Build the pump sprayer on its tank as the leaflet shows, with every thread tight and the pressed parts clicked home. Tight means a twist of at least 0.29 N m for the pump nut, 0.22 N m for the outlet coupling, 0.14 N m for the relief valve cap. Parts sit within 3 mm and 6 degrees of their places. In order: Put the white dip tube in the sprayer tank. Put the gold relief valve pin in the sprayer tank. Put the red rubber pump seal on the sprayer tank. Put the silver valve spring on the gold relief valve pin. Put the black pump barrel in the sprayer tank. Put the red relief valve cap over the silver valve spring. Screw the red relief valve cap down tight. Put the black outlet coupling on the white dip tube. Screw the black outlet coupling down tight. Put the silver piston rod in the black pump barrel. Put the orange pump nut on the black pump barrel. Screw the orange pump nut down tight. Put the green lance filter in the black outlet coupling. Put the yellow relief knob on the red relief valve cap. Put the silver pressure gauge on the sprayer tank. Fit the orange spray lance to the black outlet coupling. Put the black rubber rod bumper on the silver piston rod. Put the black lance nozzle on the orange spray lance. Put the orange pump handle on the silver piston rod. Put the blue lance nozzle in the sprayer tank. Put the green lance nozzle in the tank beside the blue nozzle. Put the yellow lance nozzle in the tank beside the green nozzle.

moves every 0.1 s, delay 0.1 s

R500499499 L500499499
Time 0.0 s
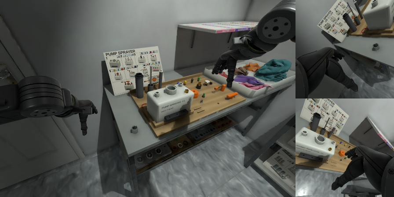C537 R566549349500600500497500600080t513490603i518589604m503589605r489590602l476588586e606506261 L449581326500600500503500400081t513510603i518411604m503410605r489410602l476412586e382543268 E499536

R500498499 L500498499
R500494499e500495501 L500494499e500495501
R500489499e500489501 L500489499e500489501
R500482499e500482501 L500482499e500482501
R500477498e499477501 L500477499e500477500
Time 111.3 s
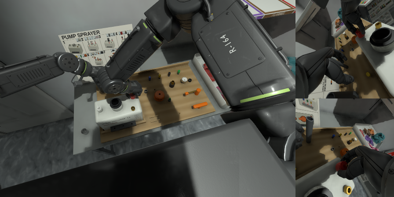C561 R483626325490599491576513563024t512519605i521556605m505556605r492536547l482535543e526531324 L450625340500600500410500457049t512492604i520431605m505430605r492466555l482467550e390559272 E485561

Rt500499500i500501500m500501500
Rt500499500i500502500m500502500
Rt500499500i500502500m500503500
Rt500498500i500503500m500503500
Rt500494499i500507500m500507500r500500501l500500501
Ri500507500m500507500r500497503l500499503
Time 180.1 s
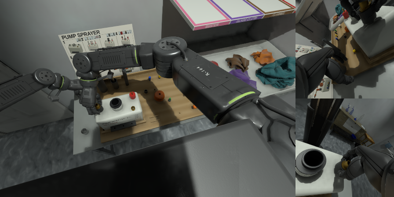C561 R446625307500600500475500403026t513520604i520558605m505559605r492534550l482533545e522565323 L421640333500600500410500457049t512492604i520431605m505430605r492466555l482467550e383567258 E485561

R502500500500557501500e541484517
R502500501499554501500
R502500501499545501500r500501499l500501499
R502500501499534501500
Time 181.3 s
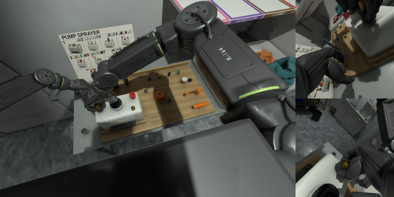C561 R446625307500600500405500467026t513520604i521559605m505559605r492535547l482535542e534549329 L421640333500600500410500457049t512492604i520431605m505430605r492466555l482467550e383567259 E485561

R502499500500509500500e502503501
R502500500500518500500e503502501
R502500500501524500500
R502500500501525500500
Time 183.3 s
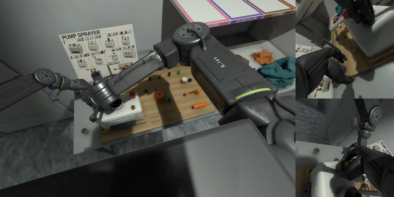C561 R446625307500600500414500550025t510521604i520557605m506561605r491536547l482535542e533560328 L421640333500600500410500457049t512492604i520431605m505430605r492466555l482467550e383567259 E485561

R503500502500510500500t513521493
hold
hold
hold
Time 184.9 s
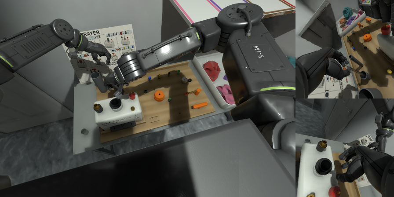C561 R472612325500600500411500546045t512510604i520568605m505569605r491534552l482533548e565549329 L448611363500600499410500457017t513474603i520444605m505444605r492466555l482467550e402556285 E485561

R540534523500495499500r500500502e538513490
R524534513500497499500l500500501e520514494
R510523505500498500500r500500501l500500501
R504511502r500500501l500500501
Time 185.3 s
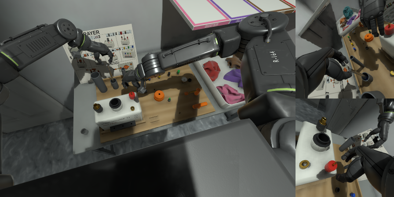C561 R483623332500600500409500541046t512510604i520568605m505568605r491534554l482533549e575554326 L448612364500600500410500457024t512479605i520442605m505443605r492466556l482467550e403557286 E485561

R501503500
hold
Rr500499501
hold
hold
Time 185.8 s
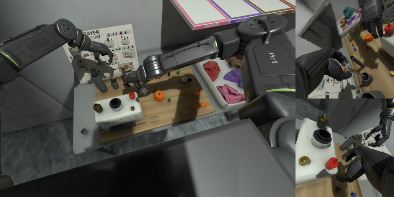C561 R483624332500600500409500541046t512510604i520568605m505568605r491534556l482533550e576554326 L448612364500600500410500457024t512479605i520442605m505443605r492466556l482467550e403557286 E485561

R499500498
R498500498
hold
hold
hold
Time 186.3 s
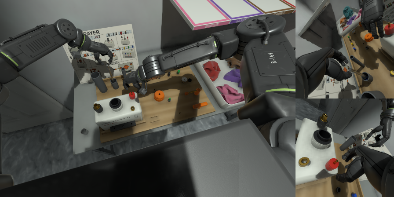C561 R483624332500600500409500541046t512510604i520568605m505568605r491534556l482533550e575554326 L448612364500600500410500457024t512479605i520442605m505443605r492466556l482467550e403557286 E485561

L500507499
L500514500500499500500
L500520500
R500499499 L500518500
L501513499
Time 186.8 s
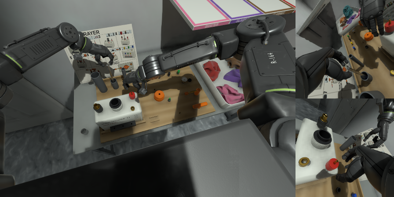C561 R483624332500600500409500541046t512510604i520568605m505568605r491534556l482533550e575554326 L448618364500600500410500456024t512479605i520442605m505443605r492466556l482467550e404560286 E485561

hold
L500501498
hold
hold
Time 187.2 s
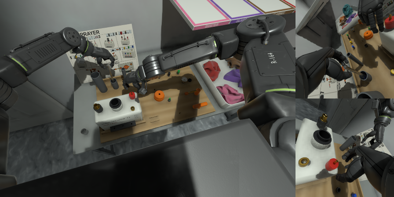C561 R483624332500600500409500541046t512510604i520568605m505568605r491534556l482533550e575554326 L448619364500600500410500456024t512479605i520442605m505443605r492466556l482467550e404561286 E485561

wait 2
Lt500493500i500504500m500505500
hold
Lt500493500i500505500m500505500
Lt500494500i500505500m500506500
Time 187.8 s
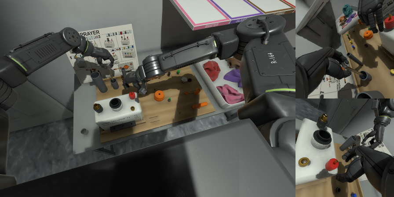C561 R483624332500600500409500541046t512510604i520568605m505568605r491534556l482533550e575554326 L448619364500600500410500456014t512473605i520446605m505447605r492466556l482467550e404561286 E485561

Lt500495500i500505500m500505500
Lt500494500i500505500m500506500
Lt500494500i500505500m500506500
Lt500499500i500502500m500506500
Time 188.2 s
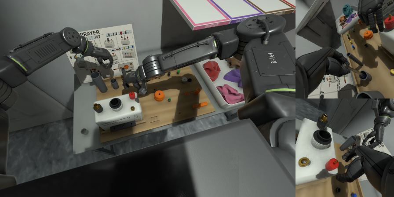C561 R483624332500600500409500541046t512510604i520568605m505568605r491534556l482533550e575554326 L448619364500600500410500456004t512468606i520451606m506453606r492466556l482467550e404561286 E485561

L500496499t501494498m500502499
L500490499t501489495i499504498m499502497r500500498l500500498
L500481499t501489496l501500498
L500472499t500493497r500500497
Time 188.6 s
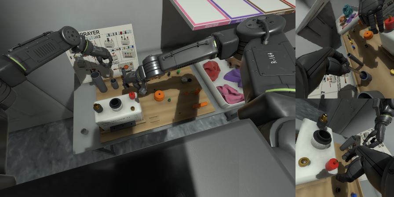C561 R483624332500600500409500541046t512510604i520568605m505568605r491534556l482533550e575554326 L448616364500600500410500456001t512466604i520450606m505455604r492466554l482467549e404560286 E485561

L501466499t501495498m500501500l501500498
L501463499r500500498e500482502
L500464499t501494498r500500498l500500498e500480502
L500468498t501493498i499506498r500500498l500500498
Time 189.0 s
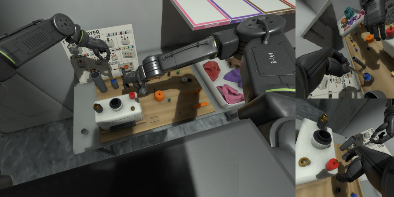C561 R483624332500600500409500541046t512510604i520568605m505568605r491534556l482533550e575554326 L448605364500600500410500456001t512466604i520450605m505455605r492466552l482467547e403554286 E485561

L500477498t501492498r500500498
Lt502491497m500501499r500500498l500499498
Li498507498r500499498
Lm500502499l500499498
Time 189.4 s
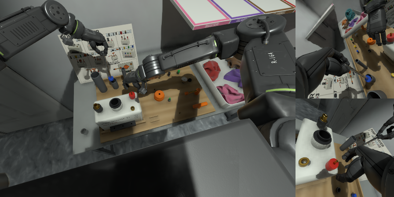C561 R483624332500600500409500541046t512510604i520568605m505568605r491534556l482533550e575554326 L448598364500600500410500456000t512465604i521450605m505455604r492466549l482466545e402550286 E485561

Lr500499498
hold
L502494495
L503485490
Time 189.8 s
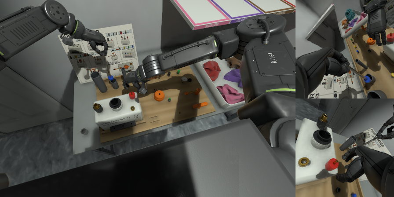C561 R483624332500600500409500541046t512510604i520568605m505568605r491534556l482533550e575554326 L448598364500600500410500456000t512466604i520450606m505455604r492465548l482466543e402550286 E485561

L505475481
L507470471500500499500
L509469464
L510470460500501498500i498508497m500501500r499499499l500499499
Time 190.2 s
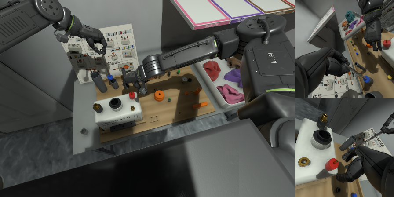C561 R483624332500600500409500541046t512510604i520568605m505568605r491534556l482533550e575554326 L450589356500600501410501456000t512466604i520450606m505456604r492465548l482466543e396545280 E485561

L511471458e481484478
L512472457e482483477
L513473455499500498500e484485478
L515474454e485485477
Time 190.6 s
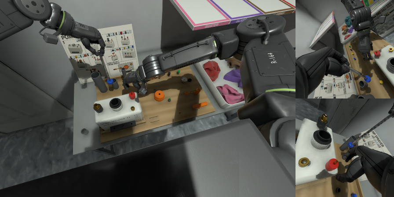C561 R483624332500600500409500541046t512510604i520568605m505568605r491534556l482533550e575554326 L455579340502600501410502456000t512466604i520451606m505456605r491465547l482465542e389540272 E485561

L515475453499500498500
L515476452
L514480451499501498500
L515483451
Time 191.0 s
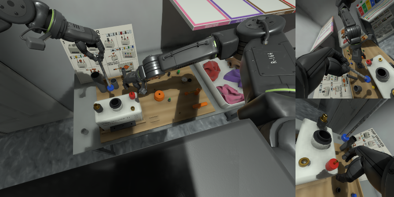C561 R483624332500600500409500541046t512510604i520568605m505568605r491534556l482533550e575554326 L460571323504600501410504456000t512466604i520451606m505456605r491465547l482465542e385535264 E485561

L513491457500501498500
L509501468
L505506480e495501491
L503506490499500499500i499507497m501500500r500499500e499500497
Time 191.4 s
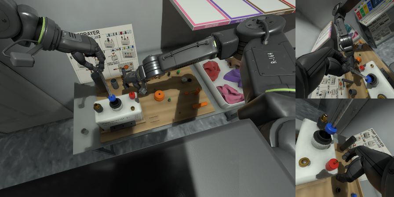C561 R483624332500600500409500541046t512510604i520568605m505568605r491534556l482533550e575554327 L463571314505600502410505457000t512466604i520451606m505456605r491465547l482465542e382535258 E485561

Lt502494498i499506498m501499500
L501500499t501495498i499505498r500500501l500500501
Lt501495499i498506498
Lr500501502l501501502
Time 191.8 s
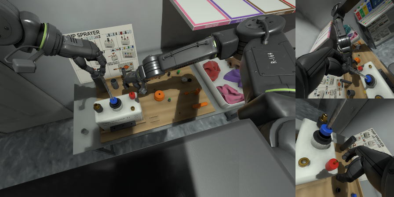C561 R483624332500600500409500541046t512510604i520568605m505568605r491534556l482533550e575554326 L463572313506600501410506457001t512466604i520450605m506455605r491464547l481465543e381535257 E485561

L500500498
L500502498501500499500
L499504498
L499506499
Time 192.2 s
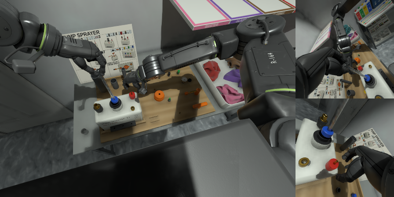C561 R483624332500600500409500541046t512510604i520568605m505568605r491534556l482533550e575554327 L463572313507600502410507457001t512466605i520450605m506455604r491465549l482466544e381536257 E485561

L500507499t502494498m500499501
L501509499i499507498
L501508499
hold
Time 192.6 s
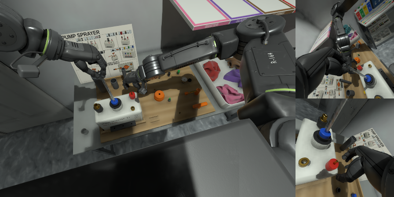C561 R483624332500600500409500541046t512510604i520568605m505568605r491534556l482533550e575554327 L463575313507600502410507457001t512466604i521450606m505455605r491465549l482466544e381537257 E485561

hold
hold
hold
L501507498
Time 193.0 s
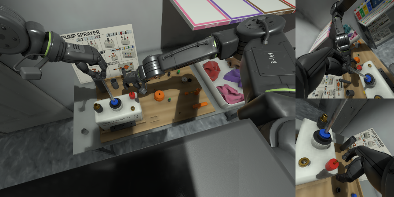C561 R483624332500600500409500541046t512510604i520568605m505568605r491534556l482533550e575554327 L463576313507600502410507457001t512466604i521451606m505455605r491465549l482466544e381537257 E485561

L501515498
L502524498501500501500
L502528498
L501533498
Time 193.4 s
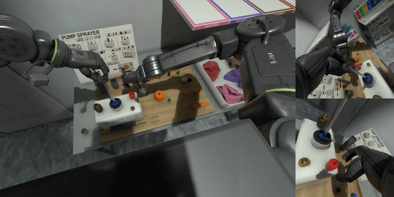C561 R483624332500600500409500541046t512510604i520568605m505568605r491534556l482533550e575554327 L463585313506600502410506457001t512466604i521451606m505455605r491465549l482466544e380540257 E485561

L500537498m500501499e499513502
L500540498t502493498i498507497e500514503
L500540498t502492497i498508497r500499499l500499499e501515504
L500539498e501515504
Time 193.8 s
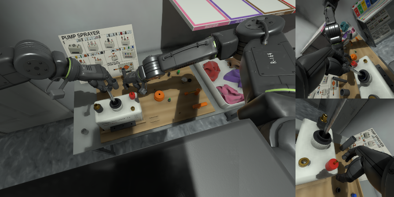C561 R483624332500600500409500541046t512510604i520568605m505568605r491534556l482533550e575554327 L463597312506600502410506457000t512466605i520451605m505455605r491465549l482466544e380545258 E485561

L499536498r500499498
L499531498i498507498l500500499
L500524499
L501518500
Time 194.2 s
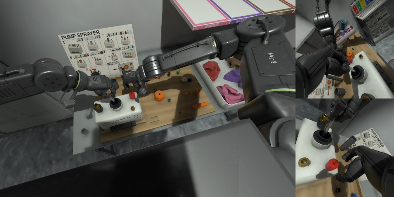C561 R483624332500600500409500541046t512510604i520568605m505568605r491534556l482533550e575554327 L462609312506600502410506457000t512466604i520450606m505455605r491464547l482465543e381550259 E485561

L501513500t502494498i498507497
L501508499t502495499i499506498m500500501r500500501l500500501
Li499505498
Li499506498
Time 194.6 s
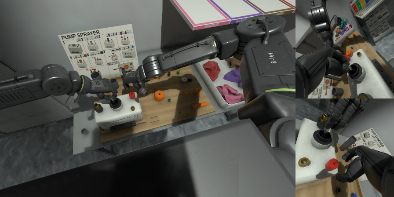C561 R483624332500600500409500541046t512510604i520568605m505568605r491534556l482533550e575554326 L463612312506600502410506457001t513466605i521450606m505455605r491464548l481465544e381552260 E485561

Li498506498r500501501l501501501
hold
R502498499500499500500t501498500i500503500m500503500 Lt501496499i499505499
R506490501500494500500t501492500i500508500m500508500 Lt500499500i500502500r500499500l500499500
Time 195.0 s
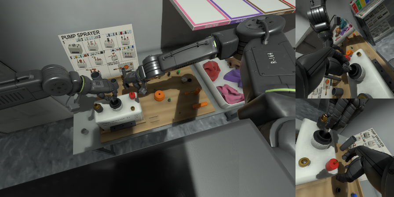C561 R483624332500600500409500541046t512510604i520569605m505569605r491534556l482533550e575554327 L463612312506600502410506457001t513466605i520450606m505455605r492465549l482466544e381552260 E485561

R513483503500488500500t500489500i500511500m500511500 Lt500501500i501500500m500499500r500499499
R526489507500480499500t500491500 Lt500501500i500499500m500498500
R537503510500475499500 Lt500502500i500498500m500497500
R545520515500472500500 Lt500503499i499497499m500497500
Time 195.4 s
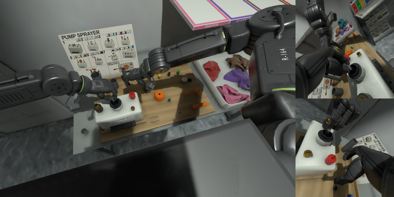C561 R490621334501600500402501521067t513499604i520579605m505579605r491534556l482533550e581547325 L463612312506600502410507457004t513468605i521448606m505454605r492464548l482465544e381552260 E485561

R548533518500471501500 Lt500507500i500495499m500492500r500500501l500501501
R548542518500471501500 Lt500509500i499493499m500491500r500501504l500502502
R547547516500472501500 L500498499i499496500m500493500r500501503l500501502
R543550514500473501500 L501489499i499500500r500502505l501501504
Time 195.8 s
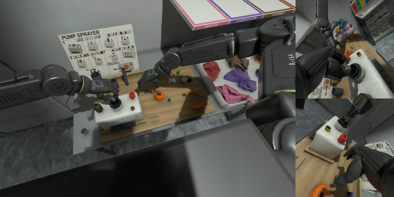C561 R509637341500600500401500483068t513499604i520580605m505580605r491534556l482533550e589556320 L462612312506600502410506457020t512476605i520442605m505445605r492465551l481466546e381552259 E485561

R537549512500474500500 L498481499500499500500
R528543509501478500500 L486483500499491501500l501501503
R518533506501483500500 L470494501498482502500r500500502
R510520502501490500500e491512502 L451512503498476502500l500500501
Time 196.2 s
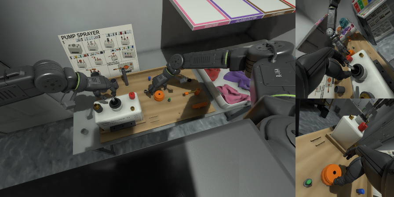C561 R518651344500600500408500460068t513499604i520580605m505580605r491534556l482533550e588568318 L458607313505600502414505448021t512477605i520444605m505444605r492466555l482467549e378550255 E485561

L439526504498473503500
L433537505498474503500
L435538505498476503500
L445533504499482503500e495506478
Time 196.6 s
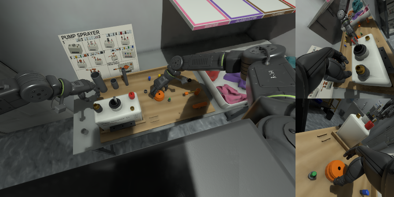C561 R519653345500600500410500457068t513499604i520580605m505580605r491534556l482533550e588569319 L437618315502600500434502425021t512477605i520444605m505444605r492466555l482467550e375553243 E485561

L458526503499487502500
L475515501500493502500
hold
hold
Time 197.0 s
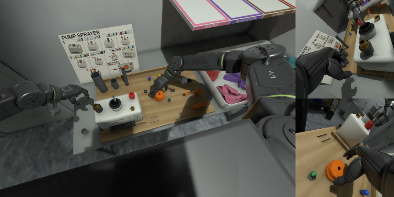C561 R519653345500600500410500457068t513499604i520580605m505580605r491534556l482533550e587569319 L425625316500600500443500418021t512477605i520444605m505444605r492466555l482467550e374554238 E485561

hold
hold
hold
hold
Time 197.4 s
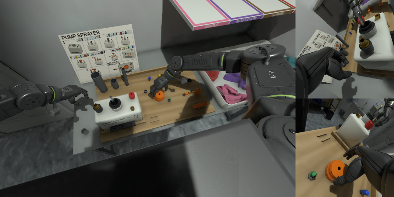C561 R519653345500600500410500457068t513499604i520580605m505580605r491534556l482533550e587569319 L425625316500600500444500417021t512477605i520444605m505444605r492466555l482467550e374554238 E485561

R501499500
hold
hold
hold
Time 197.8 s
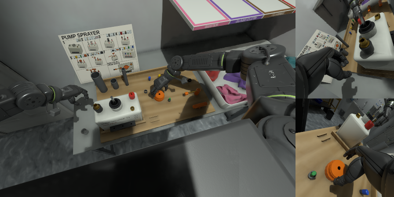C561 R519653345500600500410500457068t513499604i520580605m505580605r491534556l482533550e587569319 L425625316500600500444500417021t512477605i520444605m505444605r492466555l482467550e374554238 E485561

hold
hold
R501506499
R501512498
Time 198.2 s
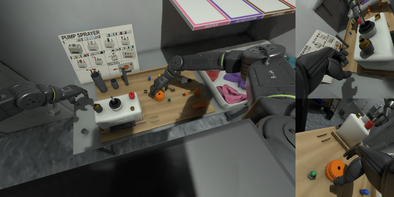C561 R519653345500600500410500457068t513499604i520580605m505580605r491534556l482533550e587569319 L425625316500600500444500417021t512477605i520444605m505444605r492466555l482467550e374554238 E485561

R501516498
R501515498
R500510498
hold
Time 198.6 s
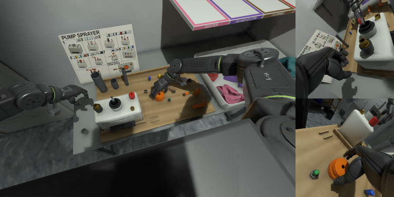C561 R519659345500600500410500457068t513499604i520580605m505580605r491534556l482533550e586573318 L425625316500600500444500417021t512477605i520444605m505444605r492466555l482467550e374554238 E485561

hold
R501500499
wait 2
R500499500
R500500501
hold
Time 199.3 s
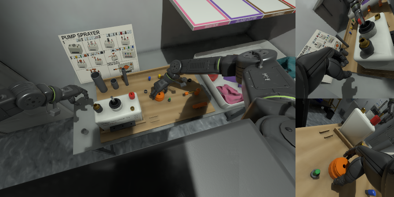C561 R519659345500600500410500457068t513499604i520580605m505580605r491534556l482533550e585573319 L425625316500600500444500417021t512477605i520444605m505444605r492466555l482467550e374554238 E485561

R500500501
hold
hold
hold
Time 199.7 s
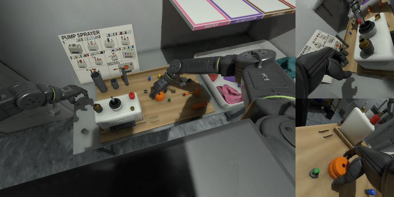C561 R519659345500600500410500457068t513499604i520580605m505580605r491534556l482533550e585573319 L425625316500600500444500417021t512477605i520444605m505444605r492466555l482467550e374554238 E485561

Rt500504500i500496500m500498500
Rt500506500i500494500m500495500
Rt500506500i500494500
Rt500506500i500494500m500495500
Rt500506500i500494500m500495500
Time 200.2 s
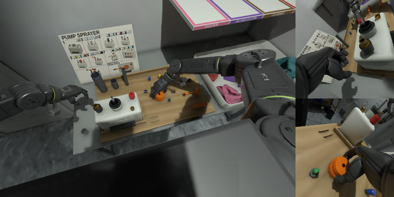C561 R519659345500600500410500457056t513505604i520573605m505575605r491534556l482533550e585573319 L425625316500600500444500417021t512477605i520444605m505444605r492466555l482467550e374554238 E485561

Rt500505500i500494500m500495500
Rt500500501i500499500m500495500
R501494499t500502500m500500499
R501488500t500510500i499496500m500498499r500500499
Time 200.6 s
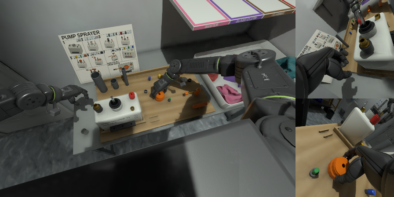C561 R519658345500600500410500457054t513505605i520572605m505571605r491534556l482533550e585573319 L425625316500600500444500417021t512477605i520444605m505444605r492466555l482467550e374554238 E485561

R500483500t501518499i499493500m500495499r500500497l500500498
R500483499t501521498i499490500m500491499l501500498
R500487499i499489500
Rm500491499r500500498l501501498
